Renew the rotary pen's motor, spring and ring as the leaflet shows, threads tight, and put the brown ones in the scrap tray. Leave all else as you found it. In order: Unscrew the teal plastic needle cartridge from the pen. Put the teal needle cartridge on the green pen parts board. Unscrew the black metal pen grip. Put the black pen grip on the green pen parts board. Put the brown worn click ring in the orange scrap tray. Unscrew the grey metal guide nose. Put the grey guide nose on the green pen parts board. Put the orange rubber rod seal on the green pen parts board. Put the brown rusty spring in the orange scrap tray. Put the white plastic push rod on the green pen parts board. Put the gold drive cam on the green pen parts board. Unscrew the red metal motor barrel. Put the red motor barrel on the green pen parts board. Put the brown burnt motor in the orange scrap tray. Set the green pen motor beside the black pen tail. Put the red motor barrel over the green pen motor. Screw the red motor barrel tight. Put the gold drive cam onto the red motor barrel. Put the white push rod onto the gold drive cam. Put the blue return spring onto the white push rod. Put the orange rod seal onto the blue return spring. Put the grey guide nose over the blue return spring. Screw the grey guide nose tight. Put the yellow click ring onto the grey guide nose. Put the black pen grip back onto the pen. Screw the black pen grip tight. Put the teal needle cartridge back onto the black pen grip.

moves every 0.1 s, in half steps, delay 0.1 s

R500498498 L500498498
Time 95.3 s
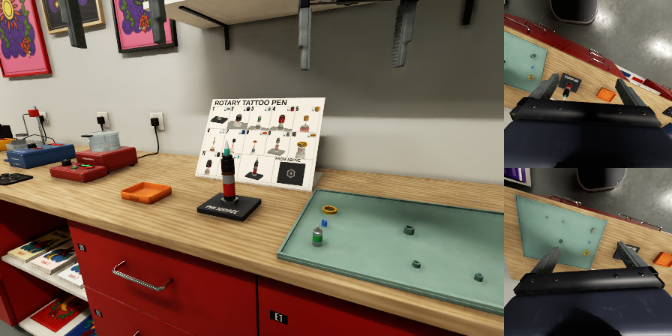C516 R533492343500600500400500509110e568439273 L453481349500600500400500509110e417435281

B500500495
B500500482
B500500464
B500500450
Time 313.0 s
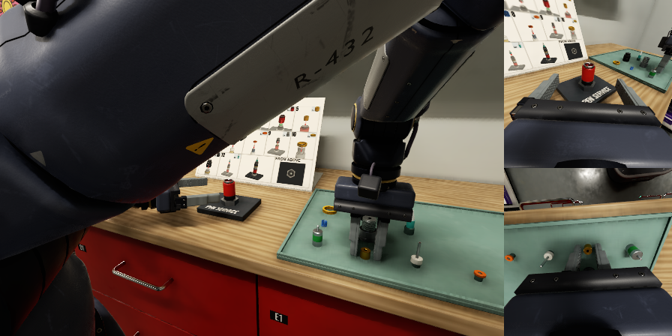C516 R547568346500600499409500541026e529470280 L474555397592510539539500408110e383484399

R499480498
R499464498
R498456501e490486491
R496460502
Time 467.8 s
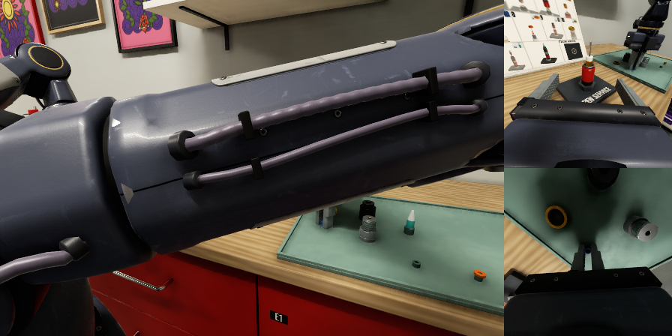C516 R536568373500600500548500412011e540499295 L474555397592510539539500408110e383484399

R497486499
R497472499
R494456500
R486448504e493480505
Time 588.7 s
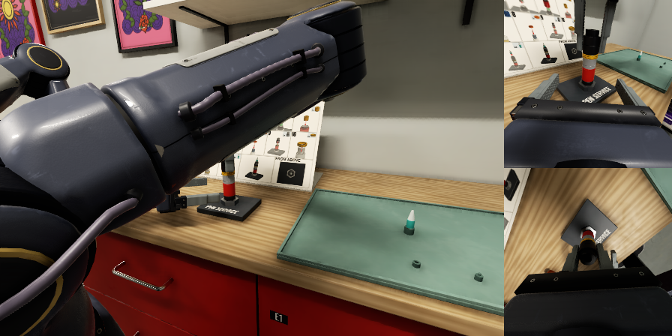C516 R483544401500600501516501401032e519486331 L474555397592510539539500408110e383484398

R499500498497588499500
R499500498498590501500
R498500496500590500500e494488500
R498500496500590500500
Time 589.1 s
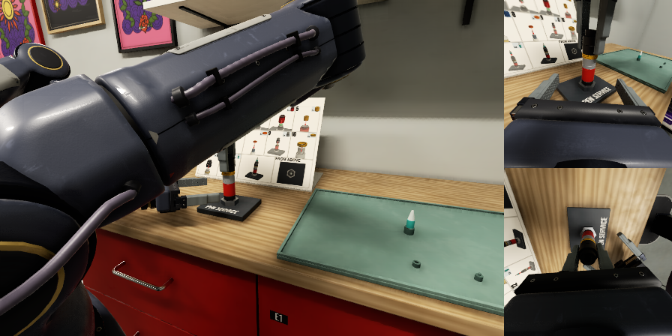C516 R483544401500600500453500412032e518483331 L474555397592510539539500408110e383484399

R499500498498590501500
R498500496498590501500e492490501
R498500496500588500500
R498500496498588501500
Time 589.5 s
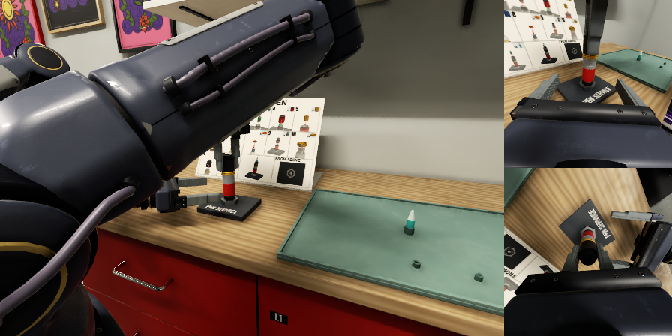C516 R483544401500600501408500460032e517480330 L474555398592510539539500408110e383484398

R498500496498588501500e493488503
R498500496498588501500
R498500496498588501500
R497500497500588500500e490488502
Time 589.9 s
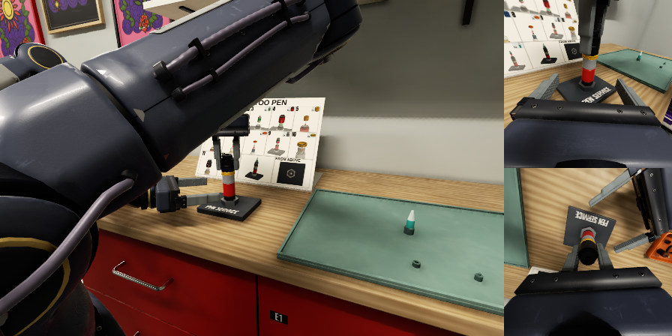C516 R483544401500600500403500524032e515476330 L474555397592510539539500408110e383484399

R497500499500588500500
R499498498500590500500
R499498498500588500500e489488500
R498498496500590500500
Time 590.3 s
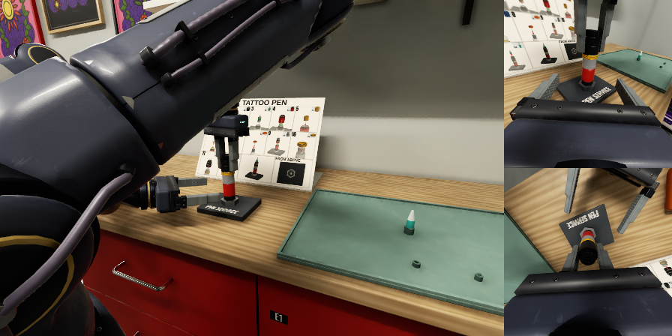C516 R483544401500600500438500579032e513473329 L474555398592510539539500408110e383484399

R498500496500588500500
R497498497500590500500e487486501
R497498499500590500500
R497498499500590500500
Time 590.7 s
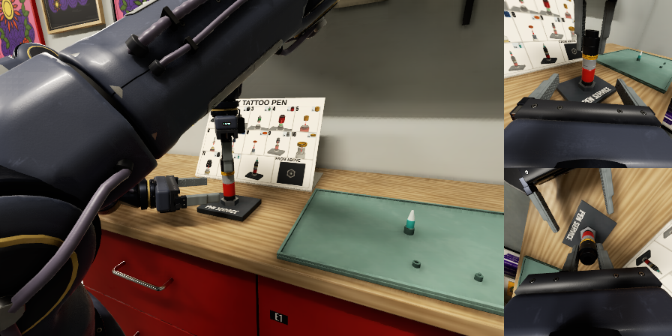C516 R483544401500600500500500600032e510469329 L474555397592510539539500408110e383484398

R499498498500590500500e488486503
R499498498501590502500
R499498498501586502500
R497498499500570500500
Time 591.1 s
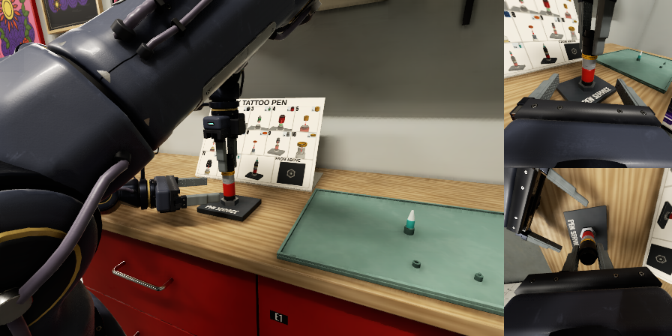C516 R483544401500600500560500580032e507465329 L474555397592510539539500408110e383484399

R497498499500552500500e493496503
R499498498500528500500
hold
hold
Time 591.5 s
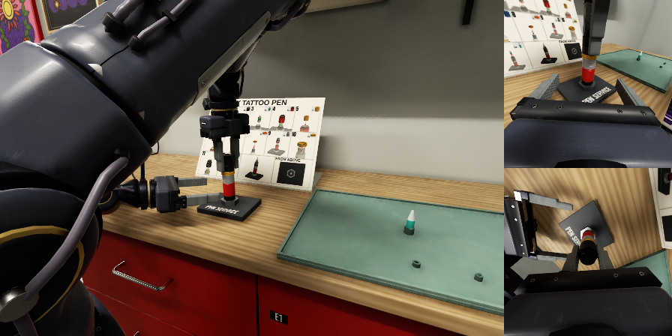C516 R483544401500600500578500563032e506464329 L474555397592510539539500408110e383484399

R498498496500500500514
R497498497500500500513
hold
R499498498
R500498500500498500500
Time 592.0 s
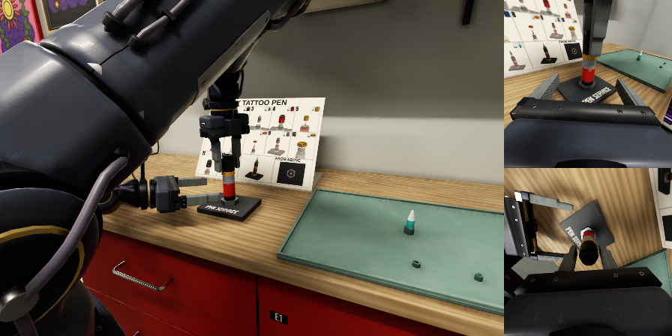C516 R483544401500600500578500563045e506464329 L474555397592510539539500408110e383484399

R499498498500484500500
R499498498500470500500
R501498497500458500500
R499498498500448500500
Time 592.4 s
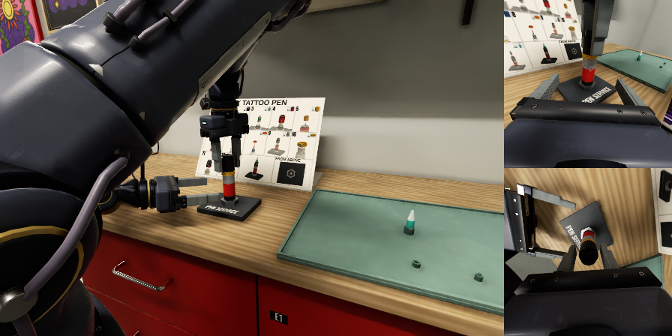C516 R483544401500600500568500574045e507465329 L474555397592510539539500408110e383484399

R499500498500428500500e514520503
R499500498500410500500
R499500498500402500500
R497498499500400500500e517522504
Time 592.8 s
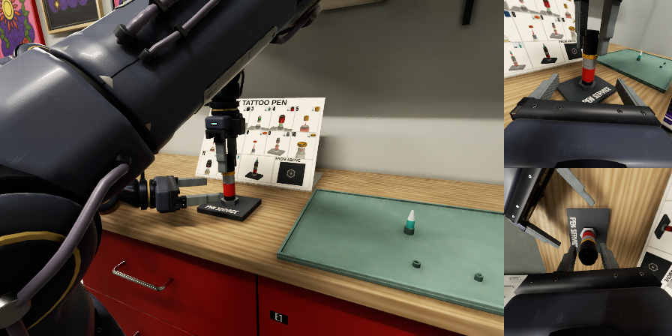C516 R483544401500600500517500599045e509468329 L474555398592510539539500408110e383484399

R499500498500400500500
R499500498500400500500e515524505
R499498498500398500500
R497498499500398500500e513524505
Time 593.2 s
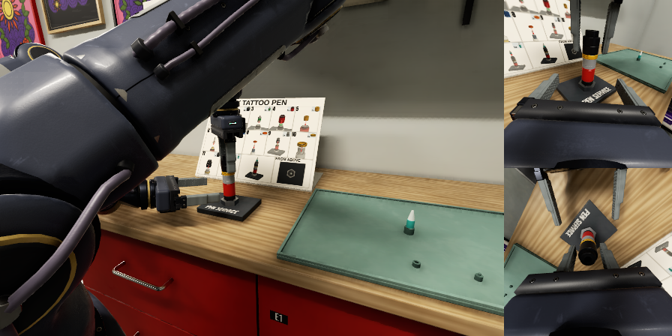C516 R483544401500600500445500583045e513473329 L474555397592510539539500408110e383484399

R497498499500400500500
R498500496500398500500e513524505
R499500498502398499500
R499498498502398499500
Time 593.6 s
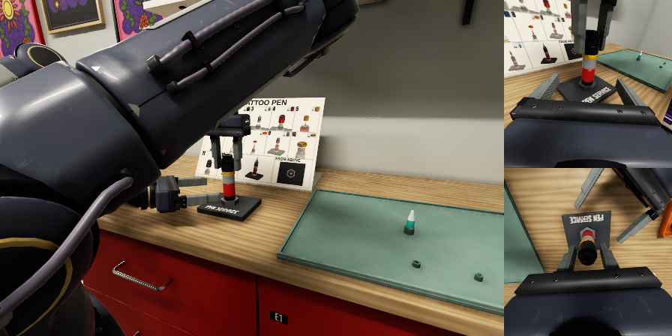C516 R483544401500600500403500523045e515477330 L474555397592510539539500408110e383484399

R499498498500400500500e509524507
R499498498500398500500
R499500498500400500500
R497498499499400498500e505522507
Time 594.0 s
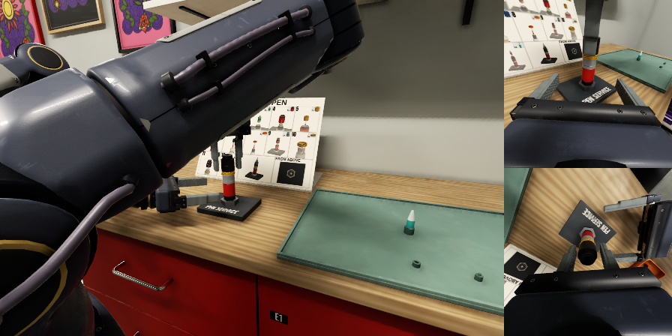C516 R483544401500600500413500451045e517481330 L474555398592510539539500408110e383484399

R497498499500398500500
R499498498500398500500
R499500498502398499500e507520506
R498500496502402499500
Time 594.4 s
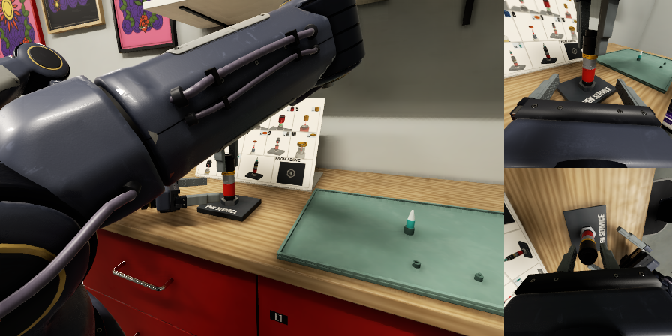C516 R483544401500600500470500405045e519485331 L474555397592510539539500408110e383484399

R498500496500420500500
R497498499500440500500e502514506
R497498499500468500500
hold
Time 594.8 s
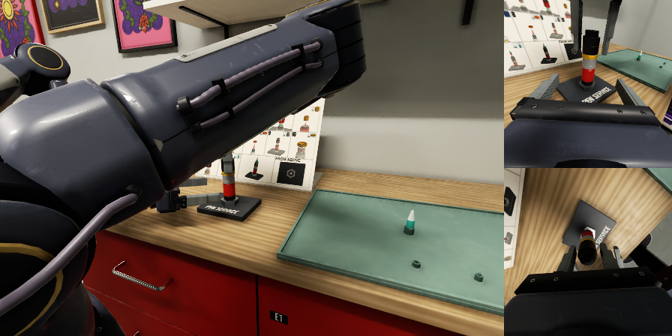C516 R483544401500600500523500403045e520488332 L474555397592510539539500408110e383484399

hold
R499498498500502500460
R499498498500502500460
R499498498500500500460
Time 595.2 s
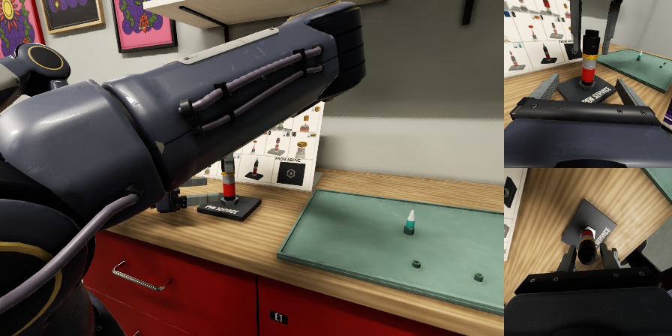C516 R483544401500600500524500403045e520488332 L474555397592510539539500408110e383484399

hold
R499498498502500499465
hold
hold
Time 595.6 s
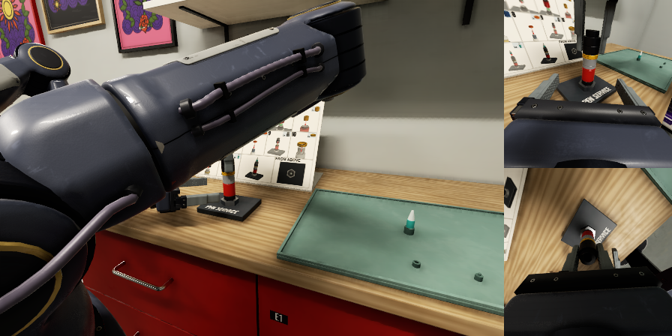C516 R483544401500600500524500403032e520487331 L474555397592510539539500408110e383484399

hold
hold
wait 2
R500500500500516500500
R500500500500532500500
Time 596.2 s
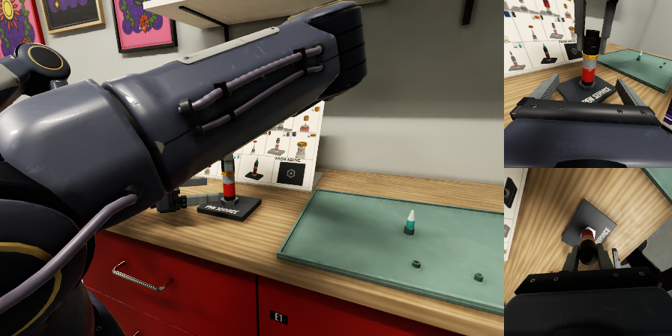C516 R483544401500600500520500402032e520487332 L474555397592510539539500408110e383484399

R499500498499540498500
R499500498499542498500
R499500498500558500500e498498501
R499500498500574500500
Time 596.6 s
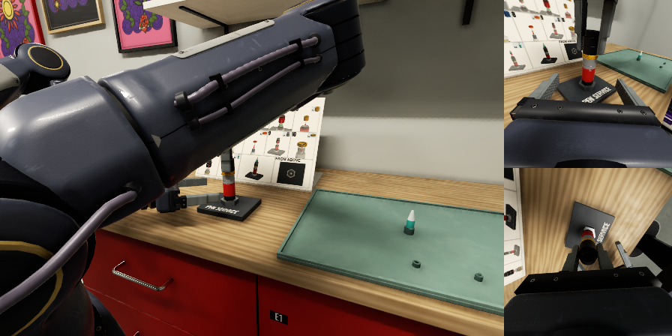C516 R483544401500600500485500401032e519486331 L474555398592510539539500408110e383484399

R499500498499582498500
R499500498499584498500e494488500
R501500497500584500500
R501500497500584500500
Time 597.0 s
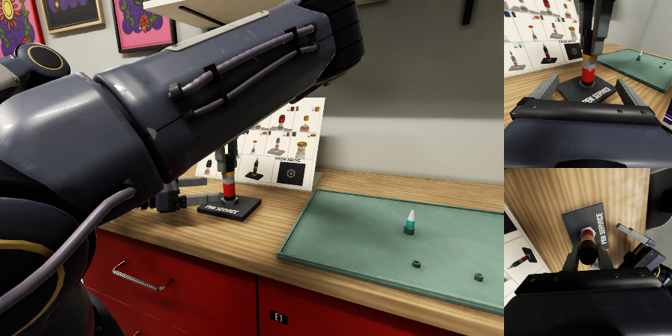C516 R483544401500600500432500427032e518483331 L474555397592510539539500408110e383484399

R501500497499584498500e491488499
R498500496499584498500
R498500496500584500500
R498500496500586500500e492488501
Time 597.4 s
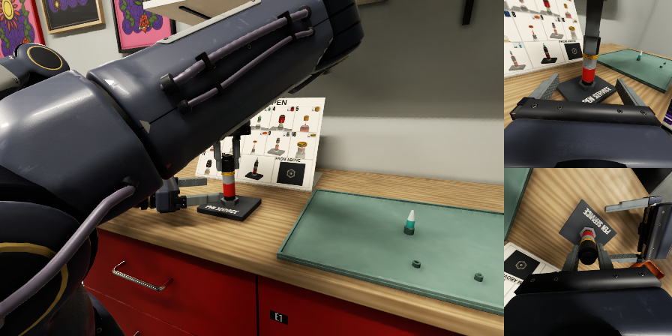C516 R483544401500600501402500481032e516479330 L474555398592510539539500408110e383484398

R498500496498584501500
R498500496498582501500
R498500496498582501500e491488504
R498500496498582501500
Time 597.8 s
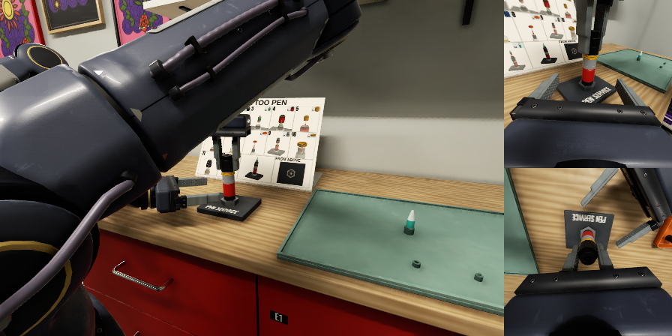C516 R483544401500600501409500541032e515476329 L474555397592510539539500408110e383484398

R497500497498568501500
R497500497498548501500
R497500499500526500500
hold
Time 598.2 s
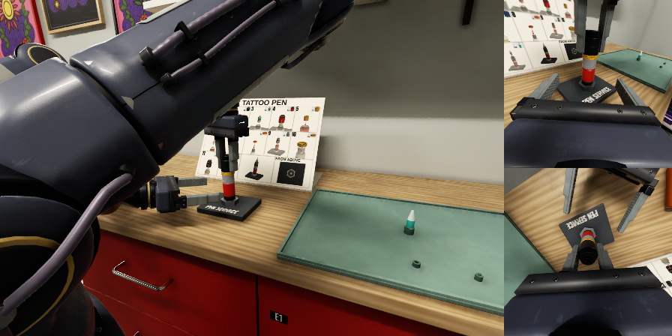C516 R483544401500600500430500572032e513473329 L474555397592510539539500408110e383484399

hold
R499498498500520500500e502506504
R499498498500542500500
R499498498500550500500
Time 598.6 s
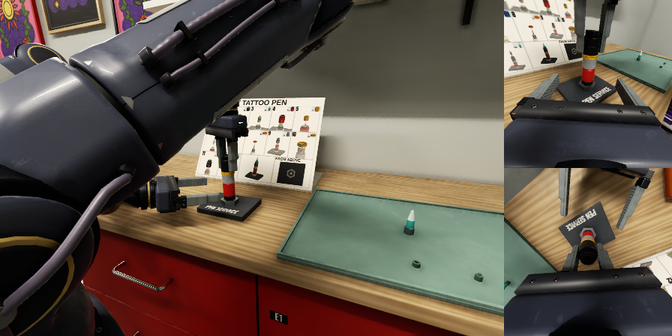C516 R483544401500600500443500582032e513473329 L474555398592510539539500408110e383484399

R498498496500548500500
R498498496500532500500
hold
hold
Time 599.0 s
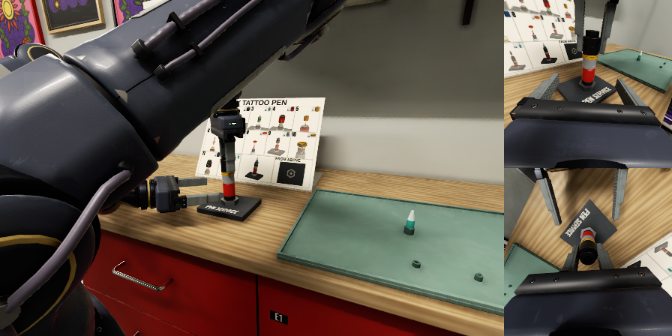C516 R483544401500600500462500593032e512471329 L474555398592510539539500408110e383484399

R497500499500522500500
R499500498500544500500
R500500500500552500500e495498504
R500498500500550500500
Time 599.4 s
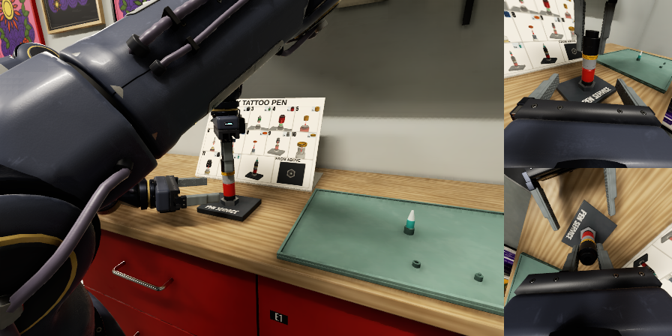C516 R483544401500600500486500599032e511470329 L474555397592510539539500408110e383484399

R499498498500532500500
hold
hold
R499498498500524500500
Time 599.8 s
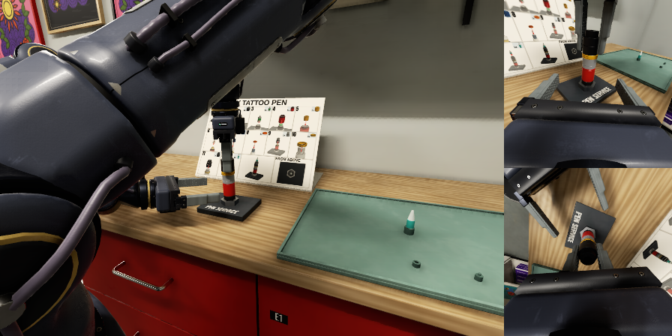C516 R484544401500600500499500600031e510469329 L474555397592510539539500408110e383484399

R499498498500544500500
R499498498500554500500
R499500498500552500500e494496502
R499500498500534500500
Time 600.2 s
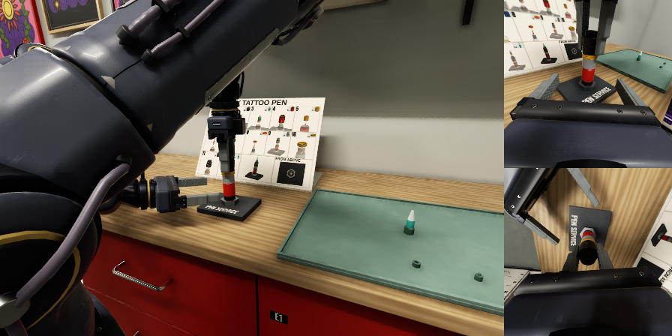C516 R483544401500600500531500595032e509467329 L474555397592510539539500408110e383484399

R499500498500516500500
hold
hold
R499500498500526500500
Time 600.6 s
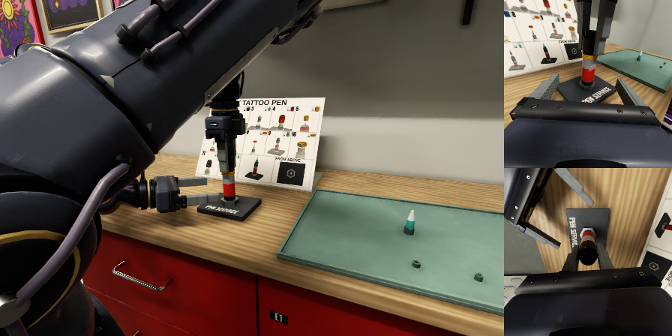C516 R483544401500600500536500593032e509467329 L474555397592510539539500408110e383484399

R499500498500548500500
R499500498500556500500
R499498498500550500500
R499498498500532500500e499500503
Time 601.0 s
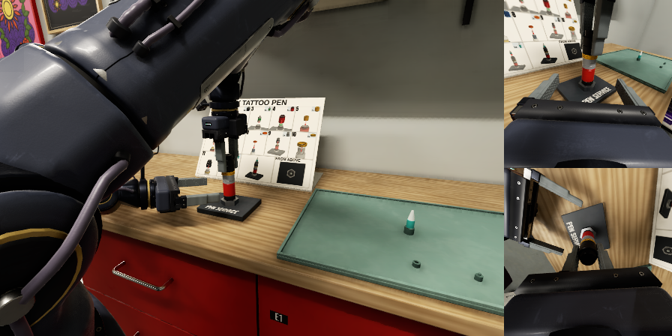C516 R484544401500600500566500575032e506465329 L474555397592510539539500408110e383484399

hold
hold
R497498499500502500500
R497498499500502500516
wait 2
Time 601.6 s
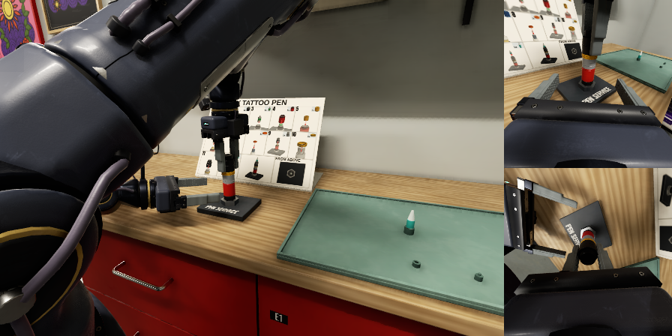C516 R484544401500600500569500573031e507465329 L474555397592510539539500408110e383484399

hold
hold
hold
R501490497 L497496497501500497500
R498478496 L494494496
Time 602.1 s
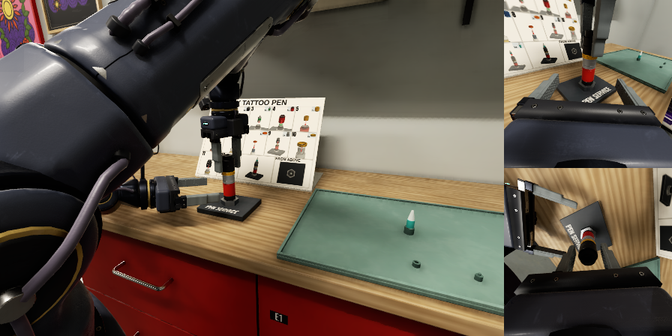C516 R483544401500600500569500572047e507465329 L474554397592509539539500408110e383484399

R497464499 L491490495502500495500
R499456498500498500500 L490486496504500494500
R512456493500484500500 L489488494502500495500
R531462485500470500500 L488486492501500493500
